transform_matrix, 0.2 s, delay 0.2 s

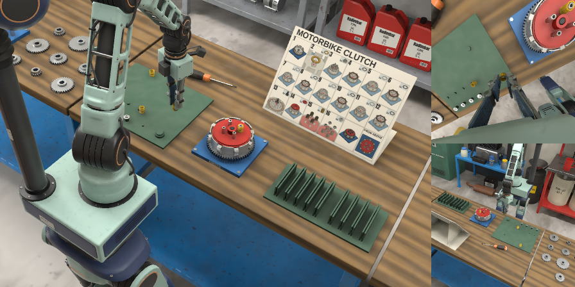R 426 85 1017, 0 1 -100, -27 -96 -1, 17. Base. Camera -550 -662 2113, 59 36 -72, 56 -83 5
matrix: 0.962 -0.271 -0.003 0.426 -0.271 -0.962 0.008 0.085 -0.005 -0.007 -1.000 1.017; gripper: 0.017
base: 0.000 0.000 0.000

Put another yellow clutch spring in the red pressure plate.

matrix: 0.995 -0.103 0.001 0.462 -0.103 -0.995 -0.004 -0.009 0.002 0.003 -1.000 1.034; gripper: 0.011
